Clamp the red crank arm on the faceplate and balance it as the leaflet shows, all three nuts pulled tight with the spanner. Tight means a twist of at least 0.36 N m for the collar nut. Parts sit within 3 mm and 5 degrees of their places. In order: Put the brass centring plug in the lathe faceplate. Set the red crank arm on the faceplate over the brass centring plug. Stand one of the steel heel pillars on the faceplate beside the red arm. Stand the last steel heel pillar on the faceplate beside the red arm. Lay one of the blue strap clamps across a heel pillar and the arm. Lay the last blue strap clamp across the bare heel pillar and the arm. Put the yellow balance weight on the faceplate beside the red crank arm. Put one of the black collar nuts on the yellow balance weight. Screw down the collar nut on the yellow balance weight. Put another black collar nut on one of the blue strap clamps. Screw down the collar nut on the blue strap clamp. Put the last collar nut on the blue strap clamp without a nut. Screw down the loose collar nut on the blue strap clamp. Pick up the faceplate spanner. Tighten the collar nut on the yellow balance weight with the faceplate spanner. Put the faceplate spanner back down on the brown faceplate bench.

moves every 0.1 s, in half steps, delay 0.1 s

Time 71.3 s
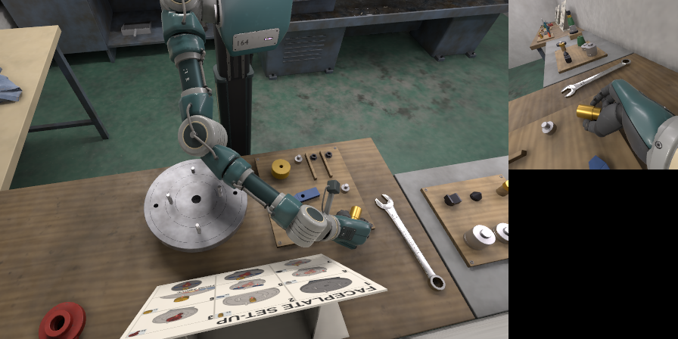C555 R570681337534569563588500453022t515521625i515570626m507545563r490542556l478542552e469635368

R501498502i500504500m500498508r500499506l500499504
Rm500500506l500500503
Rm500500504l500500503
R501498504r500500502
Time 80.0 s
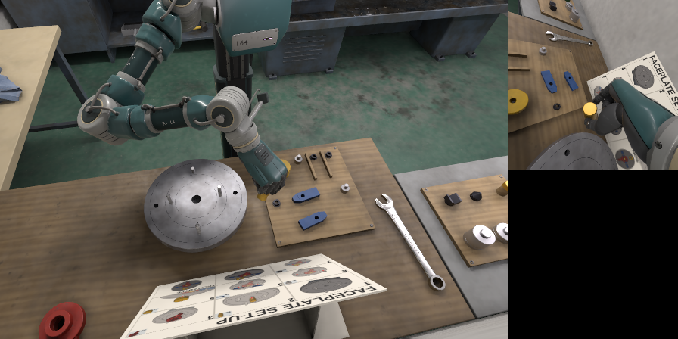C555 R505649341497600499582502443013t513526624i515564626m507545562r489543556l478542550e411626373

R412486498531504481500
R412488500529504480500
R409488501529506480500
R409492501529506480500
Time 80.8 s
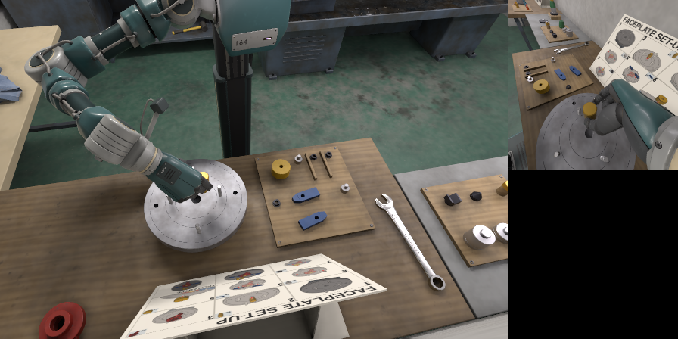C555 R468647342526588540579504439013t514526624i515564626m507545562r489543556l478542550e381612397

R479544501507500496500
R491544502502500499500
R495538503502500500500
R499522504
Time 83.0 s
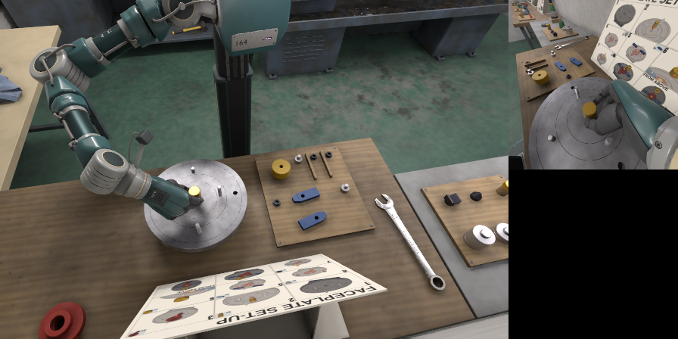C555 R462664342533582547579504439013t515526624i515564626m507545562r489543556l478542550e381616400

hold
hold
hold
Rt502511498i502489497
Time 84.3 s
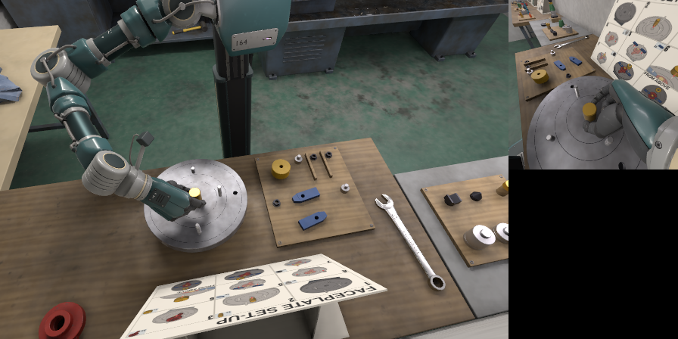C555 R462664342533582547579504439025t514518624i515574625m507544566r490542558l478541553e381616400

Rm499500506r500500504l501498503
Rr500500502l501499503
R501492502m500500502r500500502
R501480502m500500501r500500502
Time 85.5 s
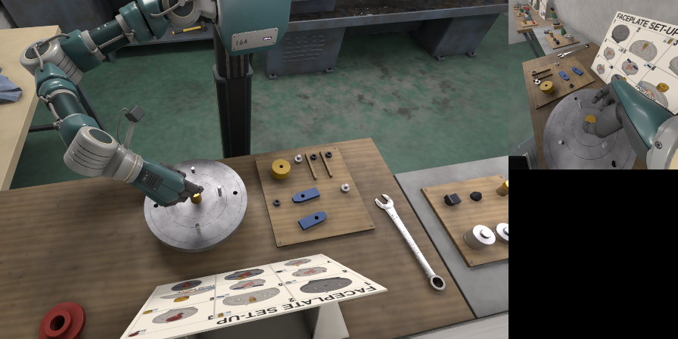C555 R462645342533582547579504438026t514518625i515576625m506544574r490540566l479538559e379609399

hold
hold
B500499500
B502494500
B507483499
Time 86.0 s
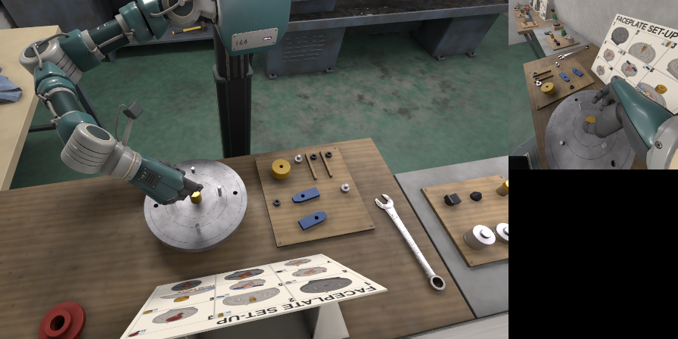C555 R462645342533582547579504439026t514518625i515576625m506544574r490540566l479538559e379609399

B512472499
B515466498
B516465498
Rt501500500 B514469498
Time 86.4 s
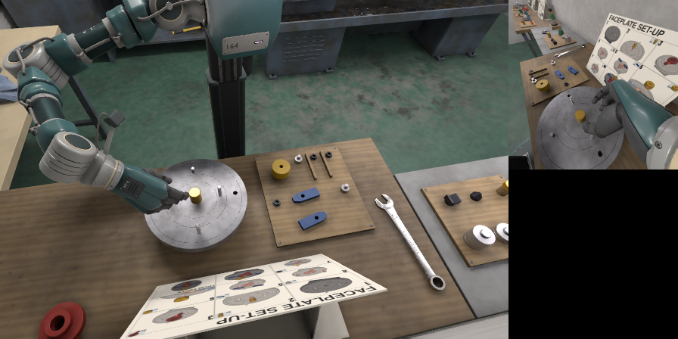C555 R453645334533582547579504438026t514518625i515576625m506544574r490540566l479539559e371609392

B509478499
B504490500
hold
hold
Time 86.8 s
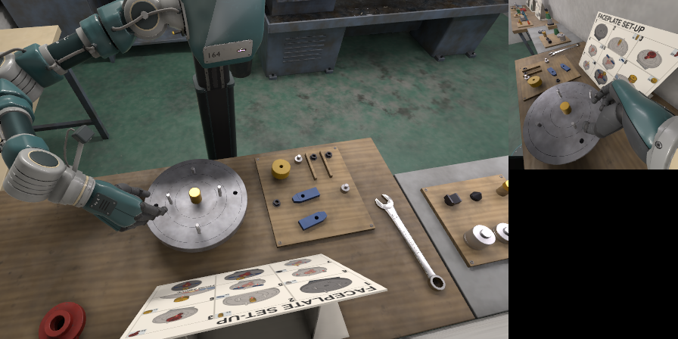C555 R444645327533582547578504438026t515518625i515576625m506544574r490540566l479539559e362609385

hold
hold
hold
hold
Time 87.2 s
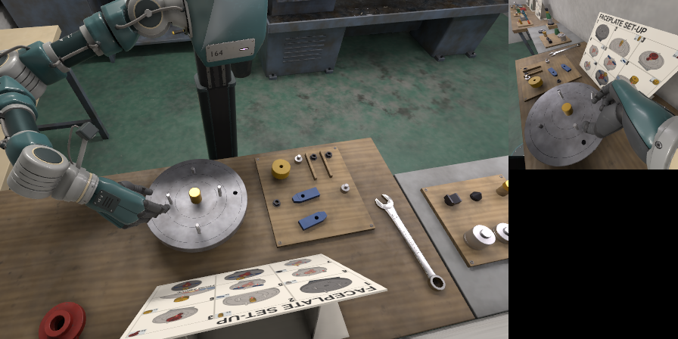C555 R446645328533582547578504438026t515518625i515576625m506544574r490540566l479539559e363609386

hold
hold
hold
R487498487495502503500
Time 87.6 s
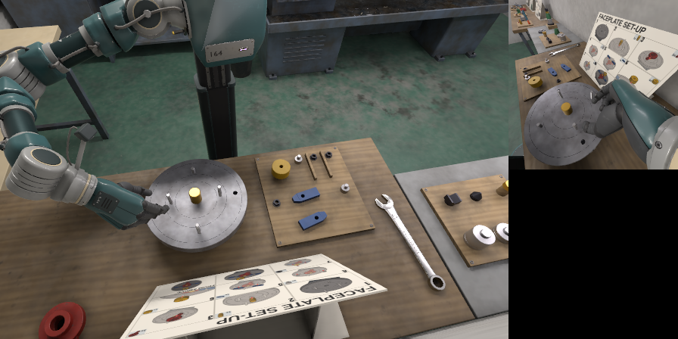C555 R445645328533582547578504438026t515518625i515576625m506544574r490540566l479538559e363609385

R470500469490506506500
R454512450488508509500
R443526437483510512500
R436532430482512516500
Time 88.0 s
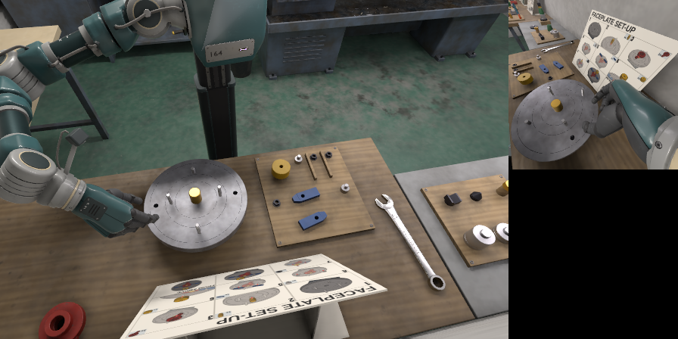C555 R437647319531587540575503434026t515518625i515576625m506544574r490540566l479539559e363609385

R434532429482514516500
R434532429482514516500
R434532429481512518500
R436532430481512518500
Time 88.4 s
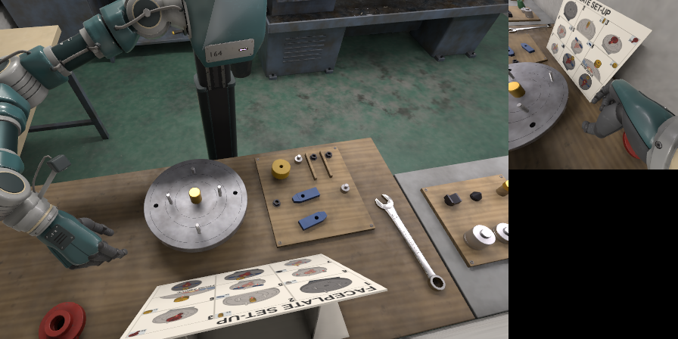C555 R424653304524593527569503428026t515518625i515576625m506544574r490540566l479539559e364611383

R436532430481512518500
R437532428481512518500
R437534428481514518500
R438534430483514519500
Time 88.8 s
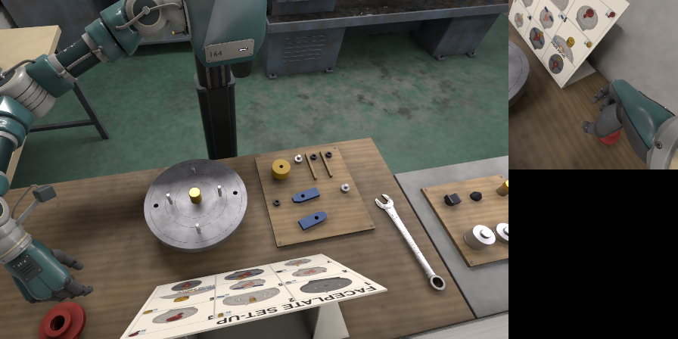C555 R407662285512599511561501421026t515518625i515576625m506544574r490540566l479539559e370616377

R443530436486512517500
R456522449488510516500
R473514465491506512500
R489506485
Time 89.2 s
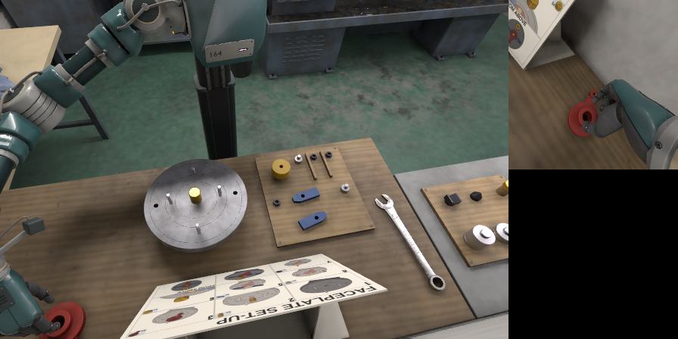C555 R396668273503600503555501416026t515518625i515576625m506544574r490540566l479539559e375619373

R497500497
hold
hold
hold
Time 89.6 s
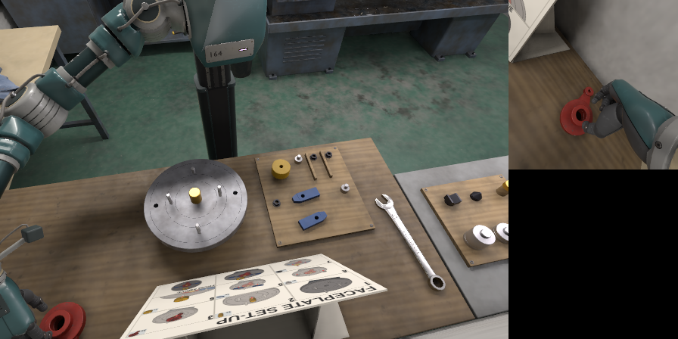C555 R394669270500600501554501416026t515518625i515576625m506544574r490540566l479539559e376619371

Rt500497500i501504501m500500504
Rt500488501i502512502m499504521
Rt500478500i505522500m498525542
Rt500475498i507523498m499548543
Rt500481497i504513498m500556527
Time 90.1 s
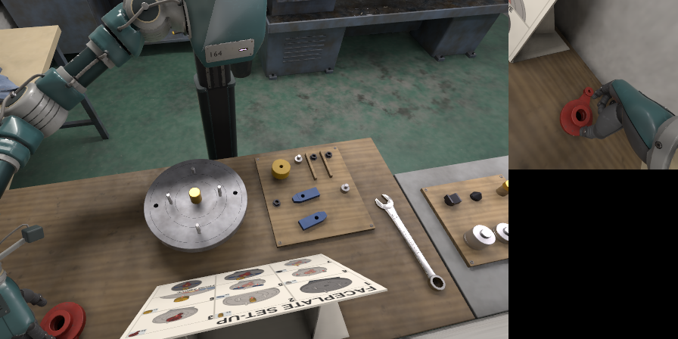C555 R395669270500600501554500416058t515502625i518594627m505556609r490540566l479539559e376619371

Rt500490498i504508498m502533508
Rm502519501
hold
Rm500505500
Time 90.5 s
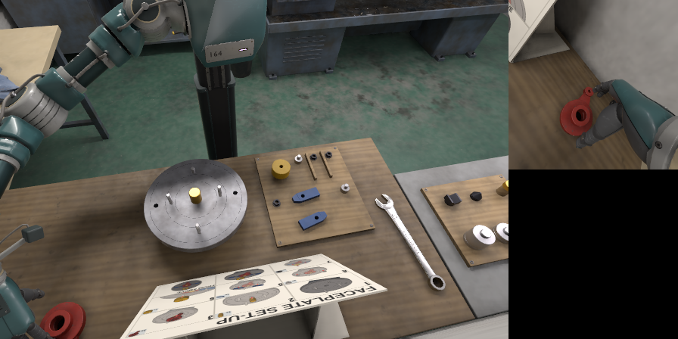C555 R395669270500600501554500416096t515488623i524606624m506605626r490540566l479539559e376619371

hold
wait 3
R501508502t500506501i500496501m500498500
R501520502498502500500t500512501i500488501m500493500e502504499
R503528503t500516501i500484501m500488500
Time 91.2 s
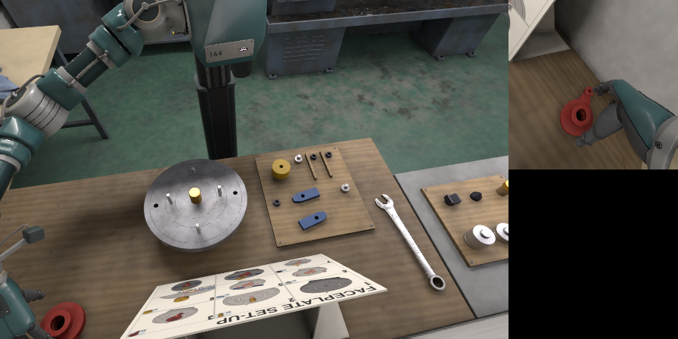C555 R395671270500600500553500415093t515494624i524600625m506604625r490540566l479539559e376620371

R501526504t500513500i500487500m500488500
R501528504t500506500i500495500m500488500
R501528502t500505500i500497500m500498500
R503526503t500513500i500493500m500495500r500500498l500501499
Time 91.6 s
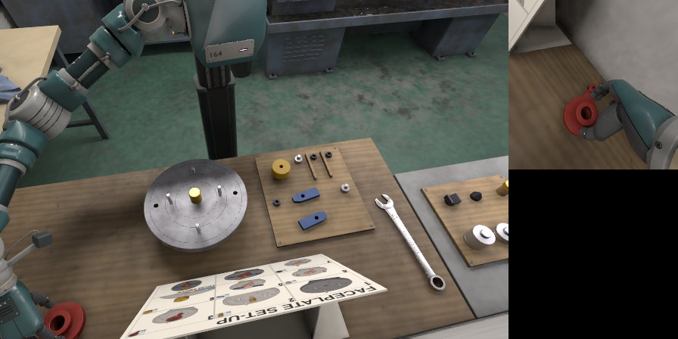C555 R395677270500600500553500415068t515505624i524588625m506590625r490540566l479539559e377621371

R501522504t500501500i500499500m500497500r501500500l500501500
R501512504t500497500m500497500r500500501
Rr500500501
hold
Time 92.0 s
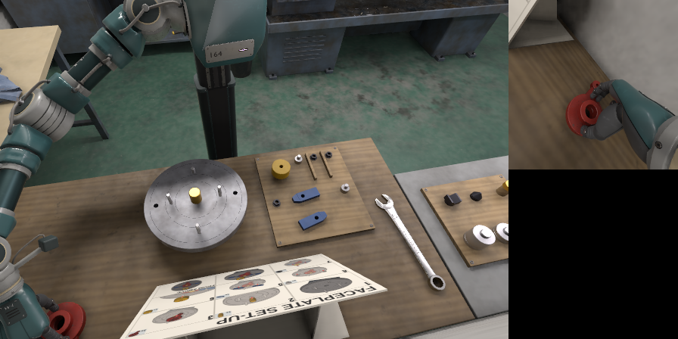C555 R395681270500600500553500415064t515507624i524587625m506587625r490540566l478539559e378623371

Rt500503500i500497500m500497500
Rt500505500i500495500m500495500
Rt500505500i500495500
Rt500505500i500495500m500495500
Rt500504500i500495500m500495500
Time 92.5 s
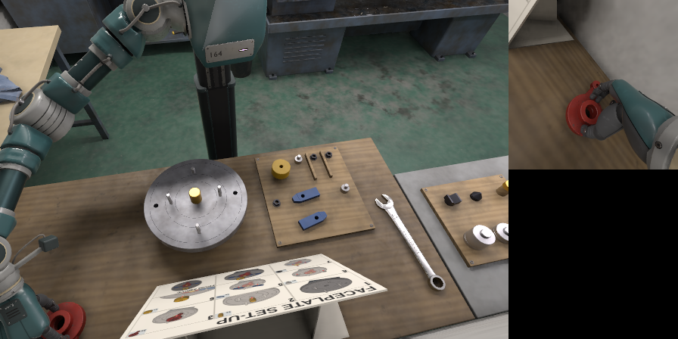C555 R395681270500600500553500415057t515511624i524582625m506584625r490540566l478539559e378623371

Rt500504500i500495500m500495500
Rt500499500i500495500m500495500
Ri500495500m500495500
Ri500501500m500495500
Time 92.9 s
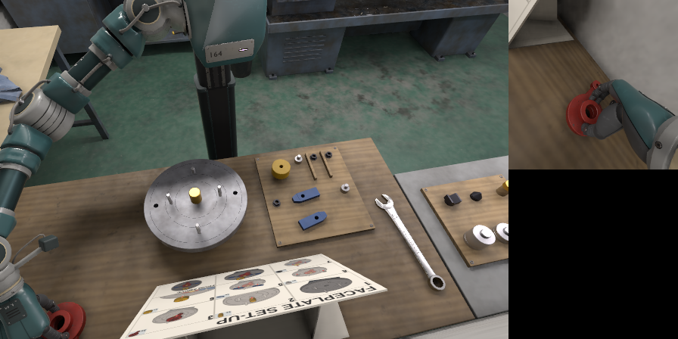C555 R395681270500600500553500415048t515514624i524577625m506578625r490540566l478539559e378623371

Ri500501500m500495500
Rt500501500i500499500m501500500
R501494504t501514498i499492499m500495498r500500499l501500499
R501490504t502526495i499486497m500489496r500500497l501500497
R501484504t502533492i498482496m499484495
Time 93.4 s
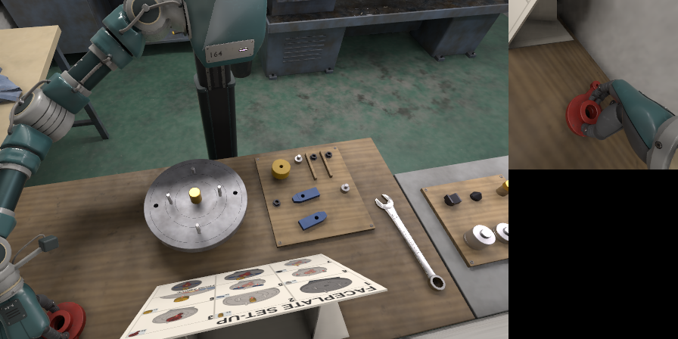C555 R395681270500600500553500415046t515514624i524576625m506575625r490540566l478539559e378623371

R501476502r500500497
R501468502t502533492i498481496m500483495r500500497l500500498
R503464503l501501498
R501472502t503533491r500500497l501501498
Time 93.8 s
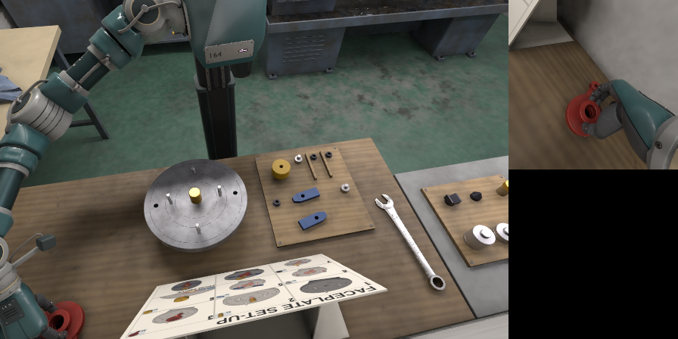C555 R394679270500600500553500415043t515516624i524575625m505573625r490540562l479540556e377622372

R501476502l500501498
Rr500501497l500500498
hold
Rr500501498l500501498
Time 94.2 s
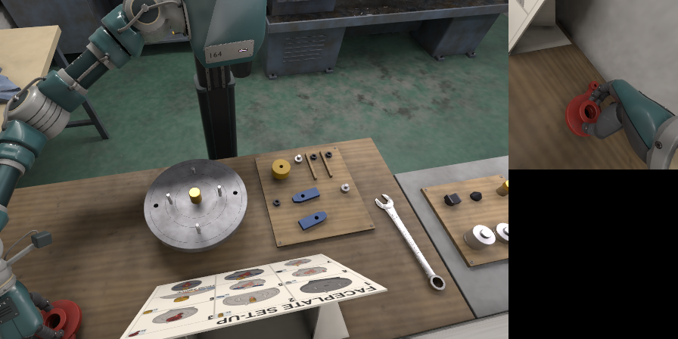C555 R394676270500600500553500415043t515516624i524575626m506573625r490540558l479541553e376621372

hold
R503490505
Rr499501499
hold
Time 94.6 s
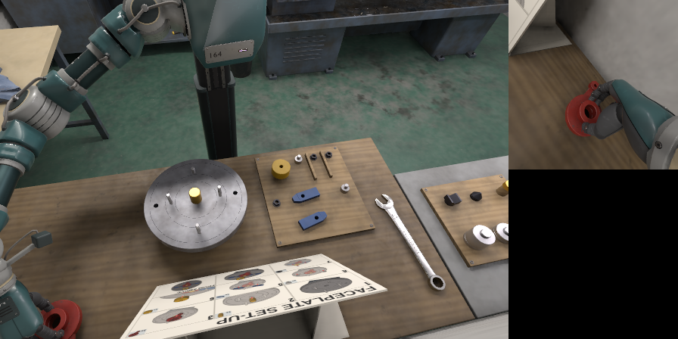C555 R395676270500600500553500415043t515516624i524575626m506573625r490541557l478542551e376621372

hold
R503478503r500502499
R503466505
R501464504
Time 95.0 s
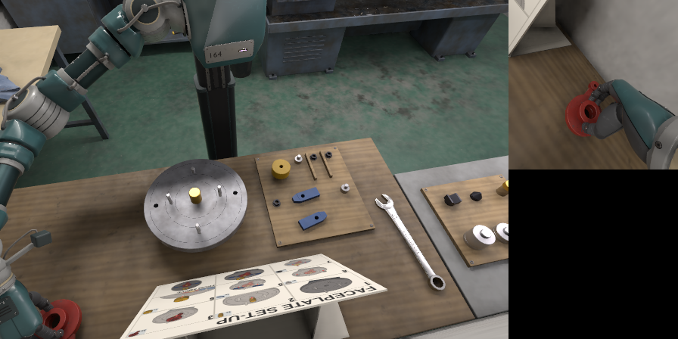C555 R395674270500600500553500415043t515516624i524575626m506573625r490543556l478542551e376621372

R501472504
hold
R501488504
hold
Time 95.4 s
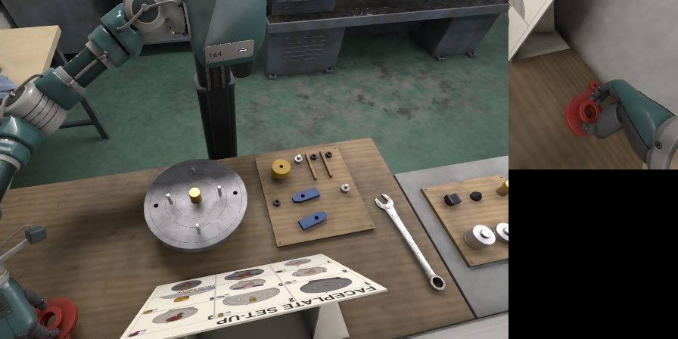C555 R395670270500600500553500415043t515516624i524575626m506573625r490543556l478542551e375619372

hold
B500501500
R503490503 B496509500
B490523500
B485537500
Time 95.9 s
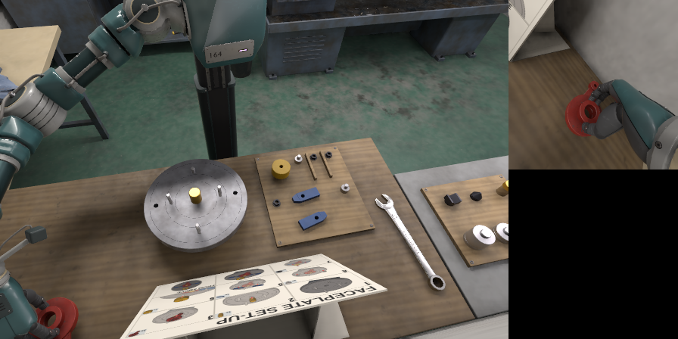C555 R395671271500600500553500415043t515516624i524575626m506573625r490543556l478542551e376619373

B483544501
B484541501
B489529500
B495512500
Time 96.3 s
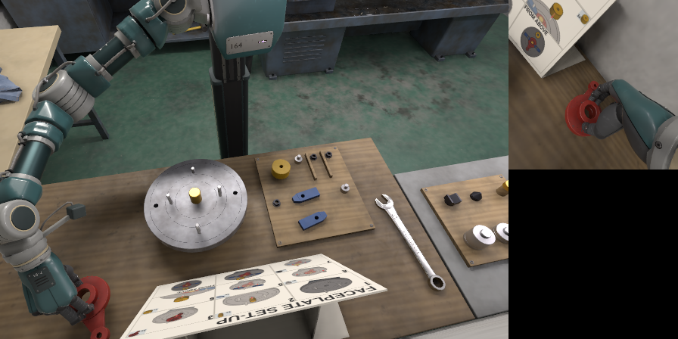C555 R411669284500600500553500415043t515516624i524575626m506573626r490543556l478542551e390619385

hold
hold
hold
hold
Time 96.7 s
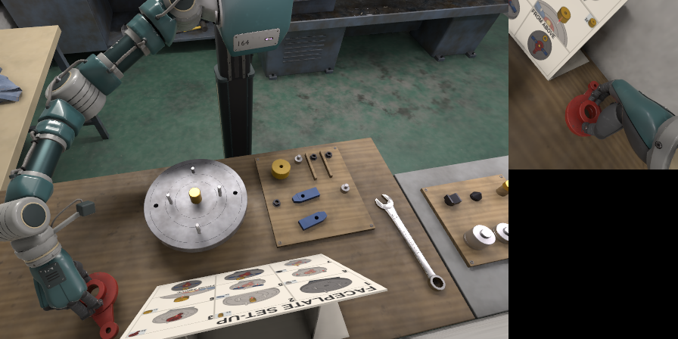C555 R411671284500600501553500415043t515516624i524575626m506574625r490543556l478542551e393619386

hold
hold
hold
Rt504533491i497481495
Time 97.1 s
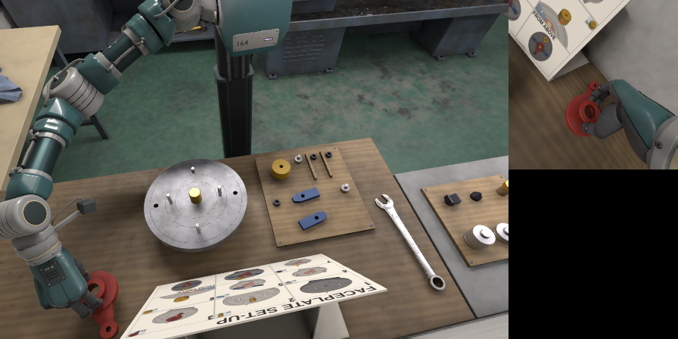C555 R413670285500600500553500415043t515516624i524575626m506573626r490543556l478542551e393619386

hold
R503486505
R504464507
R504438509498496500500
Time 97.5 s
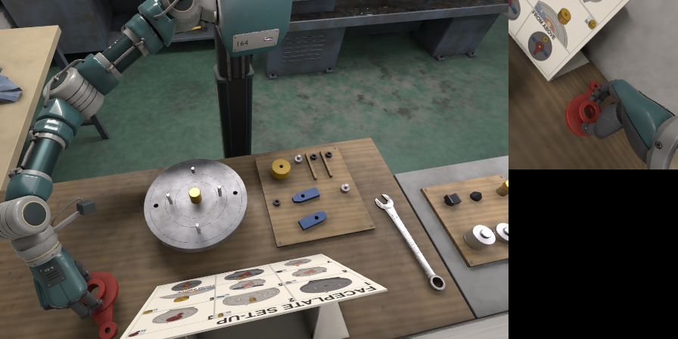C555 R413670285500600500553500415043t516516625i523575626m506573625r490543556l478542551e393619386

R511416515498484500500
R519412523500474500500
R524424528500468498500
R526444531499464498500
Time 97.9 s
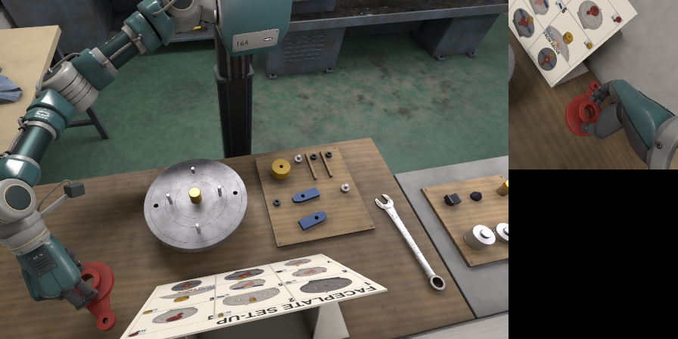C555 R414656287500600500562500421043t516516625i523575626m506573625r490543556l478542551e391615386

R526462531499462498500
R526470531500462500500
R526478531500462500500
R528480531500462498500
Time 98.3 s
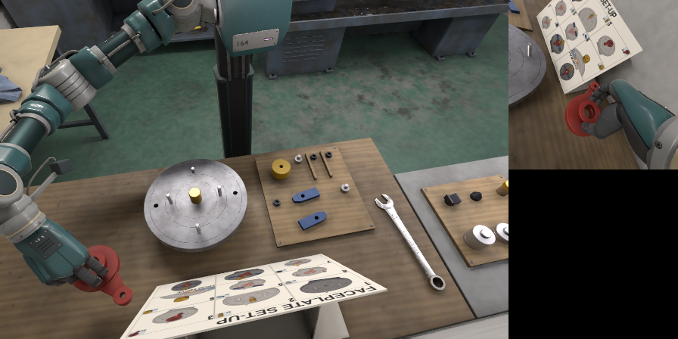C555 R420648294500600500583500445043t516516625i523575626m506573625r490543556l478542551e391613385

R527484533500462498500
R527488533500462498500
R525490533500462498500
R525490533500462498500t502533491
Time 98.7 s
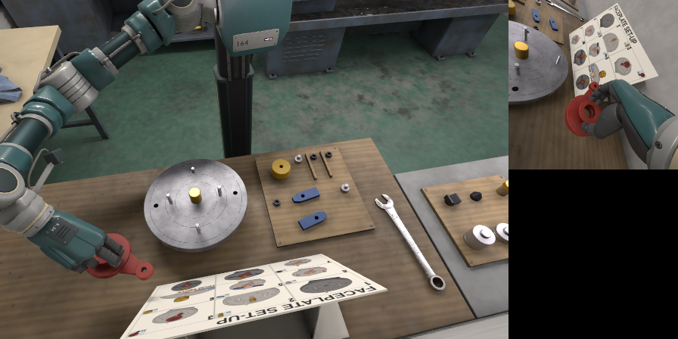C555 R426647300501600500596499471043t516516625i523575626m506573625r490543556l478542551e393614383

R528492531500462500500
R528492531500462500500
R526492531500462498500
R525492533500462498500e517500481
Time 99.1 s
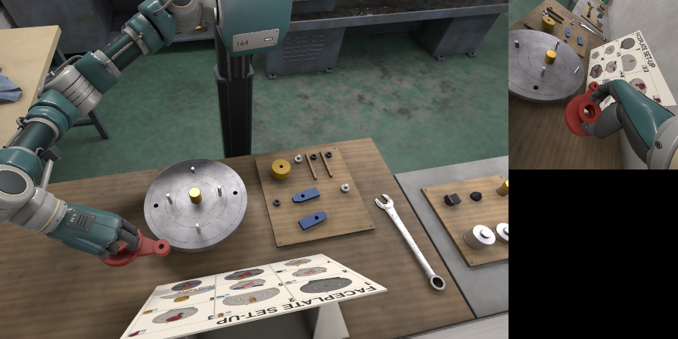C555 R431646305500600500600500496043t516516625i523575626m506573625r490543556l478542551e395614382

R527492533502462499500e516498485
R527490533502462500500e516496485
R525492533500462500500
R526492531500462498500
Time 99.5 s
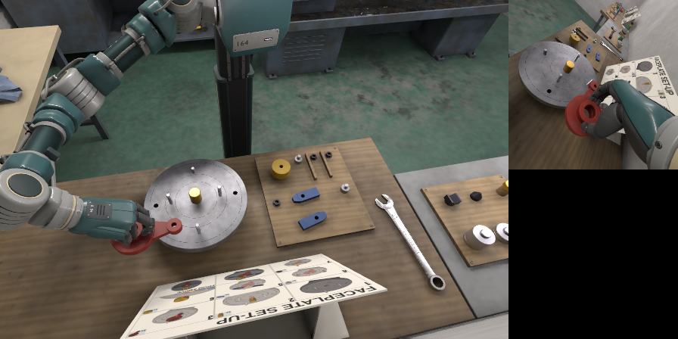C555 R436646312500600501597499524043t516516625i523575626m506573625r490543556l478542551e397614379

R526492531502462499500t501533491
R526492531502462500500e514490485
R526492531500462500500e505476487
R526490531500462498500e505474487
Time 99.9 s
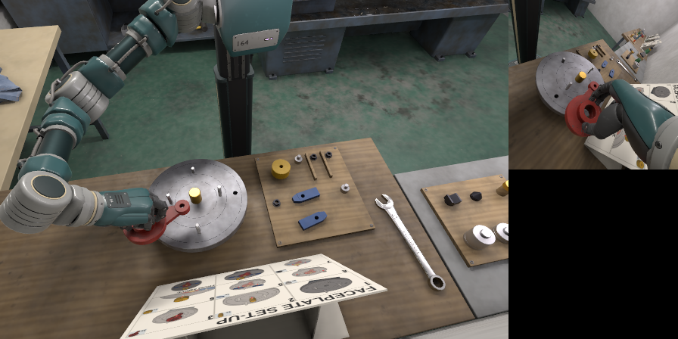C555 R441647318500600502586499551043t515516624i523575626m506573625r490543556l478542551e400614377

R525490533502462499500e508474485
R525492533502462500500e510476484
R526492531500464500500e510476484
R528492531500464498500e509476486
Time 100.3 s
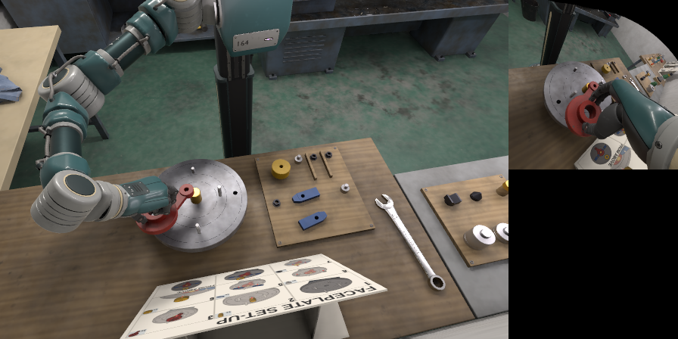C555 R446646324500600502567499574043t514516624i523575626m506573626r490543556l478542551e400609375

R527490533502462499500e512474484
R528490531502462500500e514470483
R526492531502462500500e517472481
R526492531502462500500e516476485
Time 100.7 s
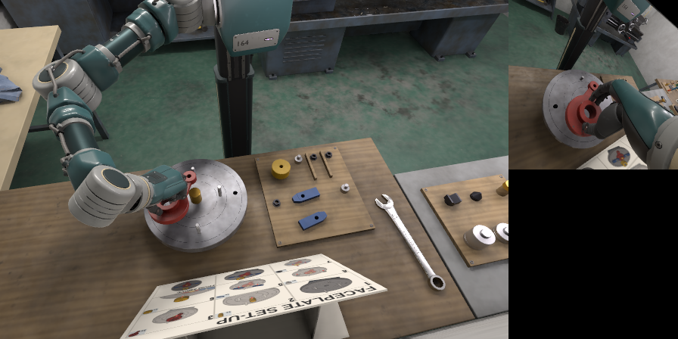C555 R453646331499600502541498591043t514516624i523575626m506573626r490543556l478542551e403602372

R526492531502462500500e516470485
R528492531500462500500e516468485
R527492533500462500500e521470482
R525494533502462500500e523472483
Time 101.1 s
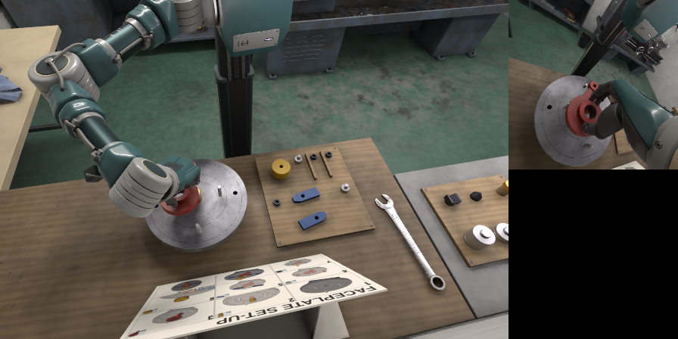C555 R458646337498600502513499599043t514516624i523575626m506573626r490543556l478542551e406596369

R526498531502464500500e523470483
R522504528502468500500e523480483
R516510520502476500500
R509516512502488500500t504533491e512494491
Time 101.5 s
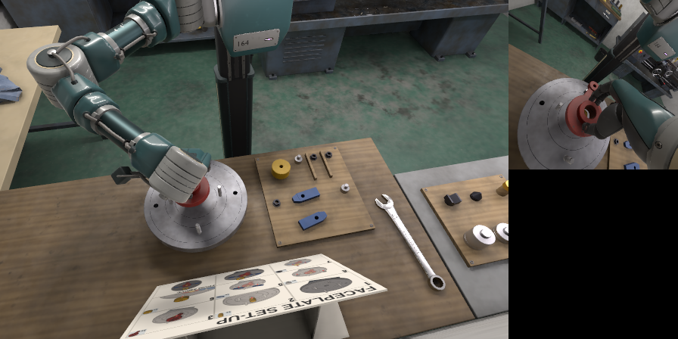C555 R462647342497600502489498599043t514516624i523575626m506573626r490543556l478542551e409592367

R504512507e508496494
R503500505500498500500e505500497
Re502502499
R501490502
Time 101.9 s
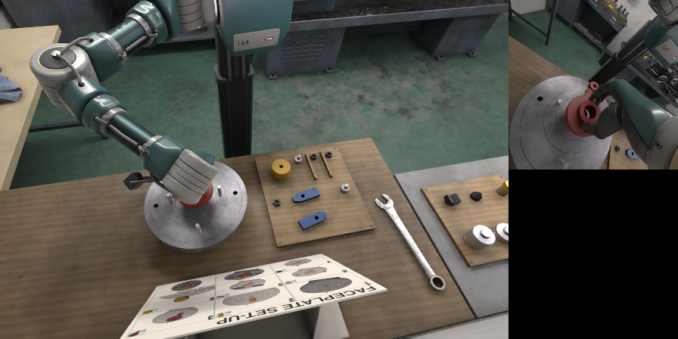C555 R464651343497600502483497599043t515516624i523575626m506573626r490543556l478542551e410591366

hold
hold
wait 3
R499494504
hold
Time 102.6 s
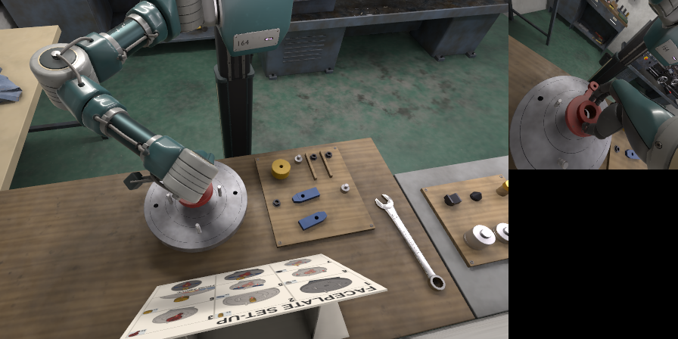C555 R464651343497600502483497599043t515516624i523575626m506573626r490543556l478542551e410591366

hold
hold
R501496504503502503500
R501500506505504503500
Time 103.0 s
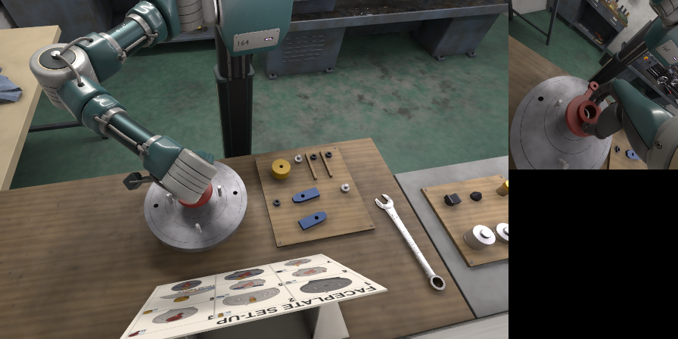C555 R463651343497600502483497599043t515516624i523575626m506573626r490543556l478542551e410591366

R501504506505502503500
R501506504
R501508502
R501508504
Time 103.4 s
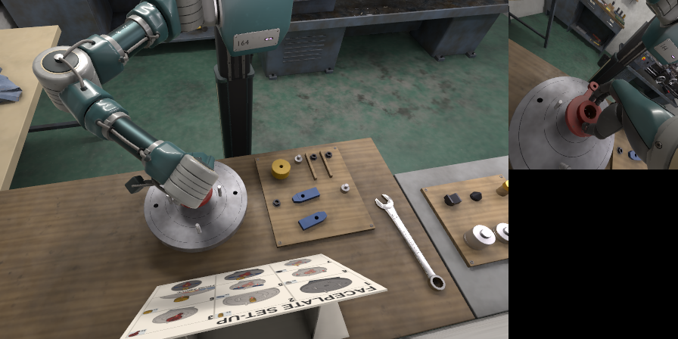C555 R463653343496600505485494599043t515516624i523575626m506573626r490543556l478542551e411593365

R501502504
hold
hold
hold
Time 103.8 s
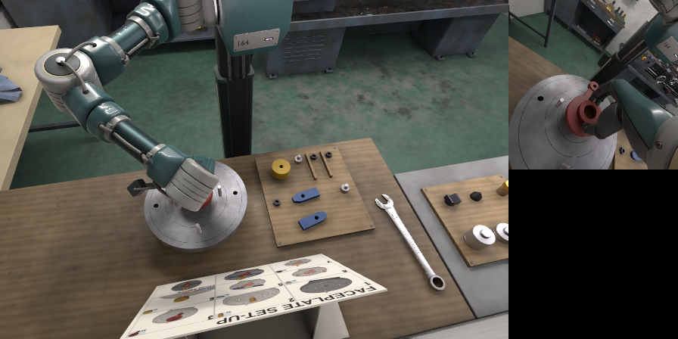C555 R463656344495600505485494599043t515516624i523575626m506573626r490543556l478542551e411594365

R501496502
R501504502
R501512502
R501514504
R501514504
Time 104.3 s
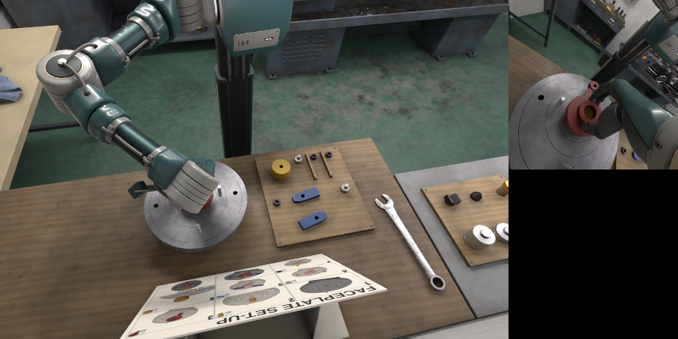C555 R463658343495600505485494599043t515516625i523574625m506573625r490543556l478542551e412595365

R501510504e505500497
hold
hold
R501494502
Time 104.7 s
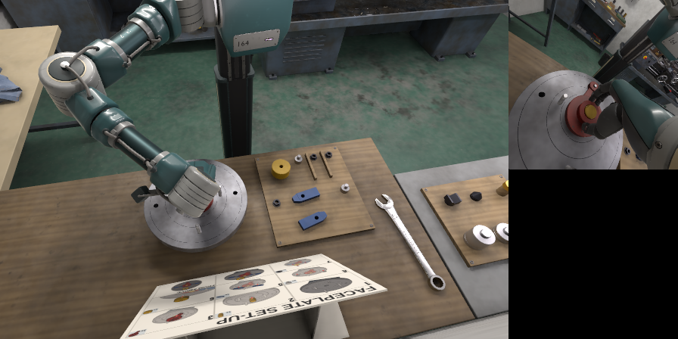C555 R463661344495600505485494599043t515516625i523574625m506573625r490543556l478542551e412595365

hold
R501498504500500500500t503526494i499487497m500488496
Rt501509499i500495499m500496499
R501498502t500499500i500501500m500501500
R501498502t500499500
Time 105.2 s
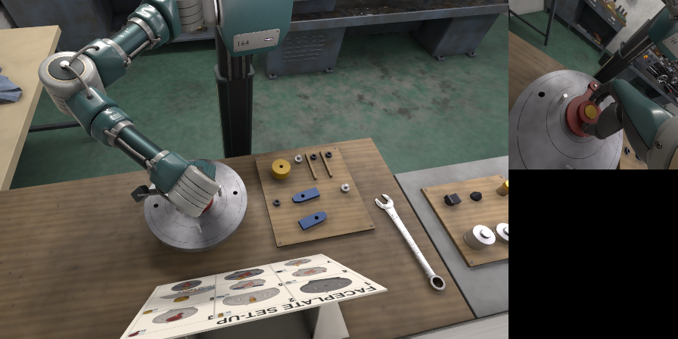C555 R463661344496600505485495599043t515515625i524575625m506573625r490543556l478542551e412595365

Rt500499500i499502500m500502500
Rt500499500i500502500m500502500
Rt500496500i500506500m500506500r500499501l500499501
Rt500492500i500510500m500511500r500499502
Rt500494500i500508500r500498506l500498505
